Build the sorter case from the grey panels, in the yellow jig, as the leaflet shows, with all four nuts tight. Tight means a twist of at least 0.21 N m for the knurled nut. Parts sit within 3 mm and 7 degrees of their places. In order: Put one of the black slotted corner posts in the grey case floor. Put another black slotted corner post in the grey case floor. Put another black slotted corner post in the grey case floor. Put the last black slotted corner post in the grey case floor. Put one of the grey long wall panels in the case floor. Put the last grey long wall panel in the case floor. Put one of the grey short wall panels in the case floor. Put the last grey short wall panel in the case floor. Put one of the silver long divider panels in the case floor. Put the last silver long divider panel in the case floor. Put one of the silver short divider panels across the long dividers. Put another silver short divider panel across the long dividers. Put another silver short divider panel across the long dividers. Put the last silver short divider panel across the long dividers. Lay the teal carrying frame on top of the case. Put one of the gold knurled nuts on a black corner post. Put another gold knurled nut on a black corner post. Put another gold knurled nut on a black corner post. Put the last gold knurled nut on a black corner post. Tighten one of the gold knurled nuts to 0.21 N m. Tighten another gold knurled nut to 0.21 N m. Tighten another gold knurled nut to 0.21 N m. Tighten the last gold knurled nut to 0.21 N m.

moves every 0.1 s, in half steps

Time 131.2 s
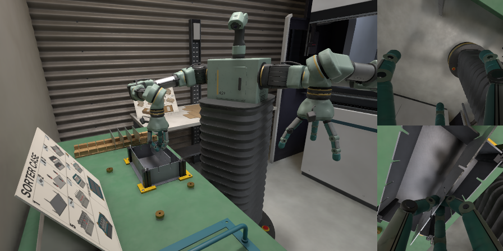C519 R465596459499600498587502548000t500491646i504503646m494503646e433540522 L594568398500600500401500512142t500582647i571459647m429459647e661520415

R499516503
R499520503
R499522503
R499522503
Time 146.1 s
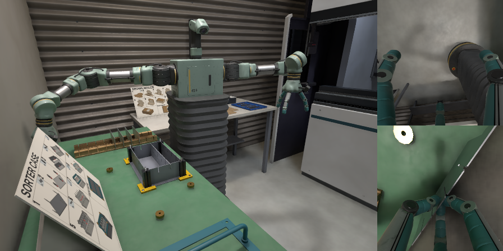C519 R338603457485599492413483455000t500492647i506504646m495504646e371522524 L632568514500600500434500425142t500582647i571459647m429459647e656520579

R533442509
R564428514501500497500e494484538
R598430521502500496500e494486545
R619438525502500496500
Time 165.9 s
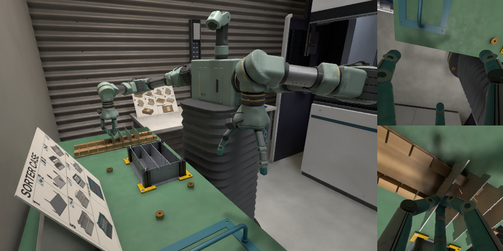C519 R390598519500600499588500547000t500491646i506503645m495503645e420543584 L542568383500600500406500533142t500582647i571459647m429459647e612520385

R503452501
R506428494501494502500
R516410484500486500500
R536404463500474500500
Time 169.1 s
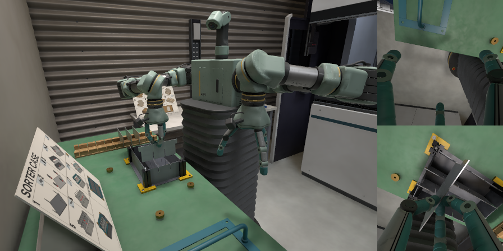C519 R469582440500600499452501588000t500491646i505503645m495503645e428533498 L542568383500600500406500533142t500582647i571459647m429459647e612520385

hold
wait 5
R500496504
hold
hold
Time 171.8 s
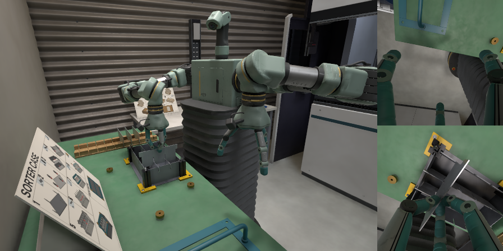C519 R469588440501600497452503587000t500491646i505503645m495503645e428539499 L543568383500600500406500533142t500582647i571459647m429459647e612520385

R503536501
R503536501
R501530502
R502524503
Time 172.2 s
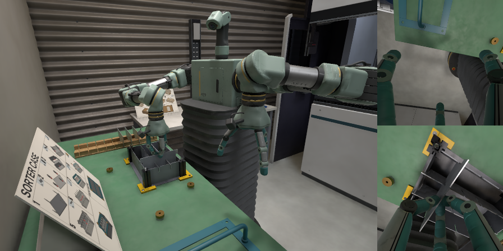C519 R469594439501600498452503588000t500491646i505504645m495503645e429542499 L543568383500600500406500533142t500582647i571459647m429459647e612520385

R502520503
R502520503
R502520503
R502520503
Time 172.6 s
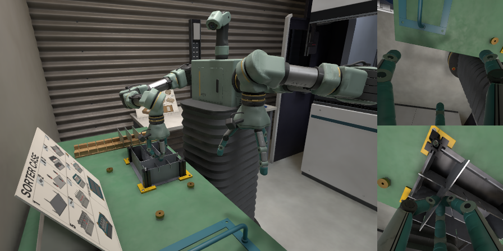C519 R469598440501600498452503588000t500491646i505504645m495504645e429545500 L542568383500600500406500533142t500582647i571459647m429459647e612520385

R499522503
R501520502
R501516502
hold
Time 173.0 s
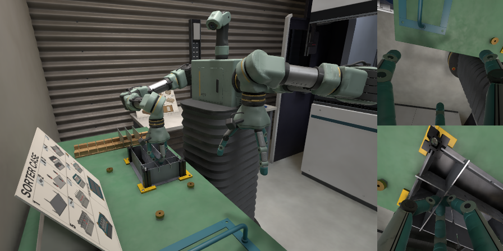C519 R469601439501600497452503588000t500491646i505504645m495504645e430547500 L543568383500600500406500533142t500582647i571459647m429459647e612520385

hold
hold
R501496502
hold
hold
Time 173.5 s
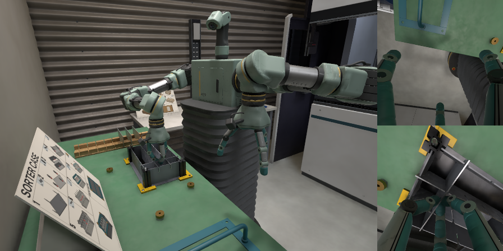C519 R469601439501600498452503588000t500491646i505504645m495504645e430547500 L542568383500600500406500533142t500582647i571459647m429459647e612520385

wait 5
Rt500515491i481489486m518489486
R499498503500500500500t500507496i491494494m509495494
Rt500499500i500500501m500500501
Rt500498500i501501500m499501500
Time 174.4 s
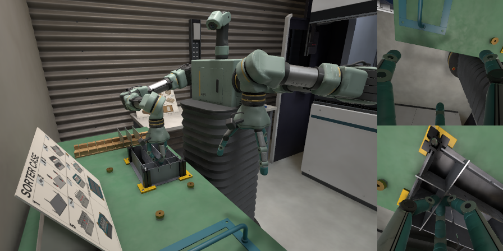C519 R469601439501600498452503587002t500489646i507505646m494504646e430547500 L543568383500600500406500533142t500582647i571459647m429459647e612520385

Rt500498500i502501500m498501500
R502498503t500497500i503501499m497501499
Ri503501499m497501499
Rt500499500m496501500
Ri503501500
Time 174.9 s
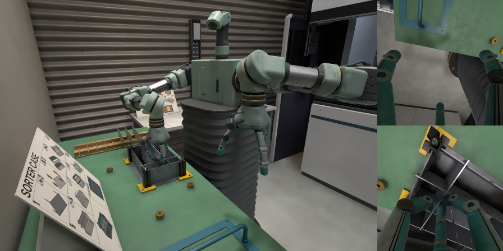C519 R469601439501600498452503587006t500486646i508506645m493506644e430547500 L543568383500600500406500533142t500582647i571459647m429459647e612520385

R502494503
R502486503i503501501m495501502
R498464508498504501500
R490438515498510501500i501500501m496501502
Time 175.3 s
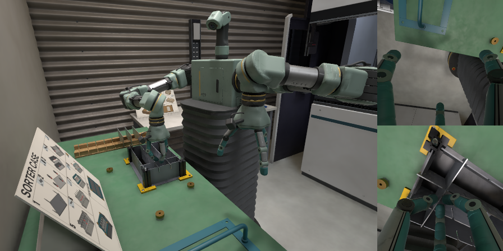C519 R469598440501600498452503588010t500487646i511507645m489506646e430546500 L543568383500600500406500533142t500582647i571459647m429459647e612520385

R472430535498520501500m498501501
R453442562500532500500t500499500i501500501m499501500
R437462583502542499500
R429478592502548499500i501501500e455502589
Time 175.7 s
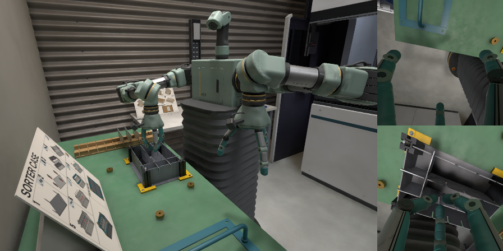C519 R461589449501600497469503595012t500486646i512507646m488507646e423540507 L543568383500600500406500533142t500582647i571459647m429459647e612520385

R426488595500550500500t500499500e459508596
R428494595501550502500e462510601
R428496595503550501500e467510603
R427496593503548501500
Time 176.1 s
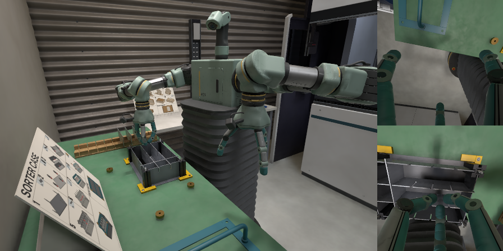C519 R449588464500600498497502600013t500485646i512507646m488507646e417542524 L543568383500600500406500533142t500582647i571459647m429459647e612520385

R427496593502548499500
R427498596502548499500m499500500
R428498598502550499500
R429496600501550502500
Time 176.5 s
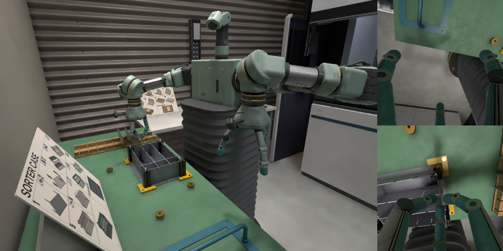C519 R437588479500600498524502597014t500485646i512508646m487507646e413542543 L543568383500600500406500533142t500582647i571459647m429459647e612520385

R429496600501550502500
R428496598501550502500
R428496598502548499500e510498608
R427498596502548499500e515500605
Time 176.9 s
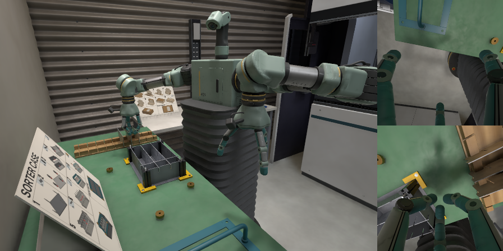C519 R425588495499600499550501587014t500485646i512508646m487507646e413542562 L543568383500600500406500533142t500582647i571459647m429459647e612520385

R427498596502550499500
R426500595500550500500
R424502593500550500500
R422502592500548500500
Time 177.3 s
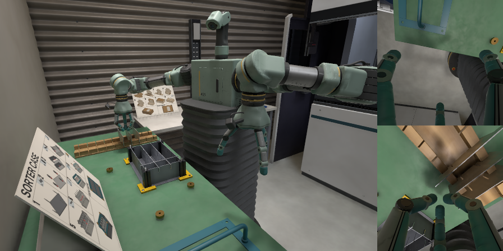C519 R412588510500600499572501569014t500485646i512508646m487507646e417541578 L542568383500600500406500533142t500582647i571459647m429459647e612520385

R429506588502546499500
R439510578503540501500
R455514561501532502500
R470518543501524502500
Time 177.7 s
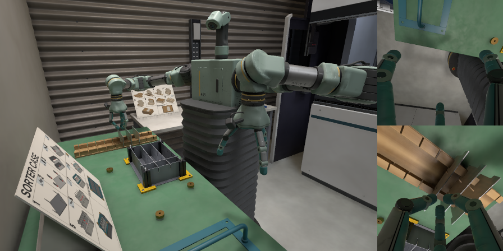C519 R402590522500600500586500552014t500485646i512508646m487507646e421539589 L542568383500600500406500533142t500582647i571459647m429459647e612520385

R481516527
R492510514500508500500
hold
hold
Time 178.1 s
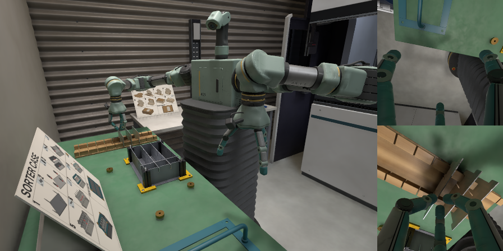C519 R400592524500600500588500547014t500485646i512508646m487507646e422540591 L542568383500600500406500533142t500582647i571459647m429459647e612520385

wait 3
R503498501
hold
hold
R501510502t500494500i505503500m495503500
R502522503t500488500i511506500m490506500
R500532504
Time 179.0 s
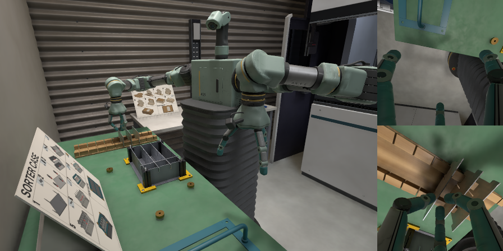C519 R401594524500600500588500547023t500480646i516510646m483509646e422540592 L542568383500600500406500533142t500582647i571459647m429459647e612520385

R500534504
R502530503
R504524502
R503514501
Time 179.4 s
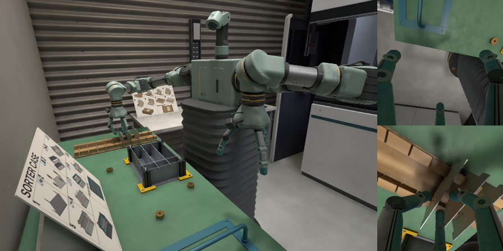C519 R401599524500600500588500548038t500473646i523513646m477513646e423542592 L542568383500600500406500533142t500582647i571459647m429459647e612520385

hold
hold
hold
R501498502t500504500i497498500m503498500
Rm504498500
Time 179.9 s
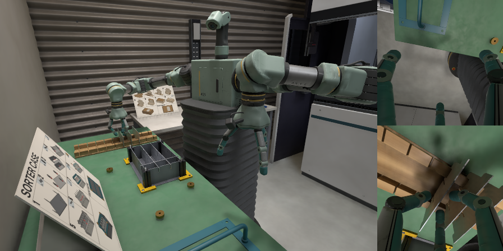C519 R401600524500600500588500547037t500474646i523513646m477513646e423543592 L542568383500600500406500533142t500582647i571459647m429459647e612520385

Rt500504500i496498500
Rt500504500i496498500m504498500
Rt500504500i496498500m504498500
Rt500504500i496498500m504498500
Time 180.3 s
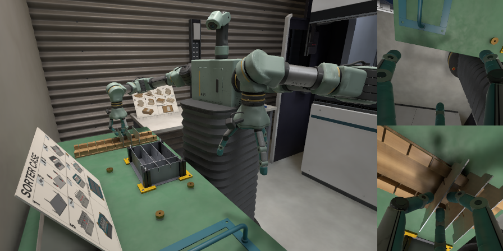C519 R401600524500600500588500547026t500479646i518511646m482510646e423543592 L542568383500600500406500533142t500582647i571459647m429459647e612520385

Rt500504500i496498500m504498500
Rt500504500i496498500m504498500
Rt500504500i496498500m504498500
Rt500504500i496497500m504497500
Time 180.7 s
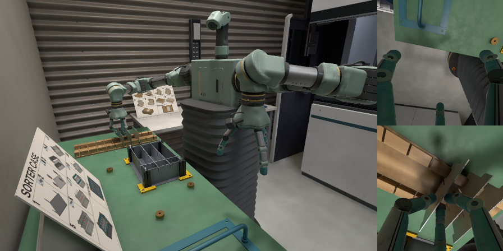C519 R401600524500600500588500547016t500484646i514508646m486508647e423543592 L542568383500600500406500533142t500582647i571459647m429459647e612520385

Rt500504500i496497500m504497500
Rt500504500i496497500m504497500
Rt500504500i496498500m505498500
Rt500504500i496498500m505498500
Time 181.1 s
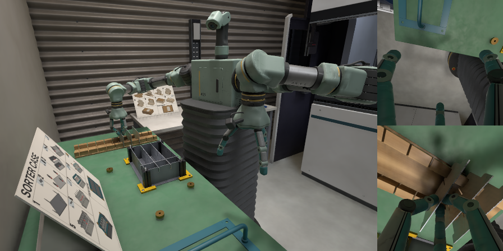C519 R401600524500600500588500547006t500489647i510506647m491505647e423543592 L542568383500600500406500533142t500582647i571459647m429459647e612520385

Rt500499500i496497500m505497500
Rt500501499i499499499m502498499
Rt500508496i492495494m508494494
Rt500515492i484491488m515491488
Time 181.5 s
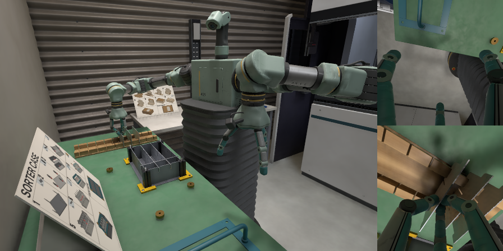C519 R401600524500600500588500547001t500490646i507504646m494504646e423543592 L542568383500600500406500533142t500582647i571459647m429459647e612520385

Rt500518490i480488485m519488485
Ri481489486m519488485
Rt500516491
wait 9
R501486502
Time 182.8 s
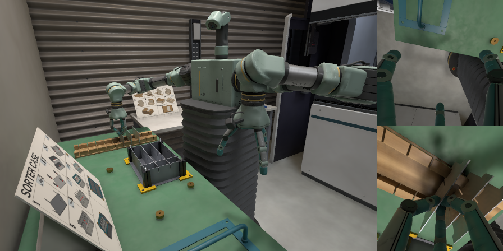C519 R401600524500600500588500547000t500491646i506504645m495504645e423543592 L542568383500600500406500533142t500582647i571459647m429459647e612520385

R501476502
R501464502
R503452501498498501500
R506428494498492501500
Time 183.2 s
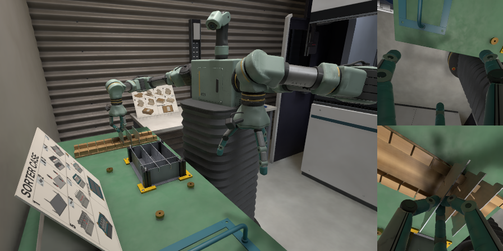C519 R400595524499600500588501548000t500491646i506504645m495504645e422541592 L542568383500600500406500533142t500582647i571459647m429459647e612520385

R513404486500484500500
R529402467500472500500
R549412448499462498500
R562438431499456498500
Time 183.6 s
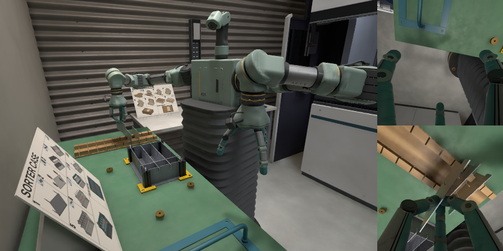C519 R405581518500600499579501561000t500491646i506504645m495504645e420535588 L542568383500600500406500533142t500582647i571459647m429459647e612520385

R568460423500452500500
R571476419500450500500
R571484419500450500500
R571490419500450500500
